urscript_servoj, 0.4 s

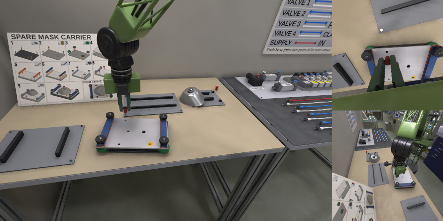R joints -13 46 92 0 43 46, 910 193 73, 0 1 -100, -56 -83 0, 15. Torso joints 641. Base. Camera 468 469 446, 54 -61 -58, -72 -69 6
servoj([-0.2224, 0.7951, 1.6009, 0.0072, 0.7437, 0.8061])
rq_move(218)
set_torso([0.641])
set_base([0.000, 0.000, 0.0000])

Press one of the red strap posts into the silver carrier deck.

servoj([-0.2269, 0.8244, 1.6156, -0.0112, 0.6838, 0.8246])
rq_move(255)
set_base([0.000, 0.000, -0.0001])
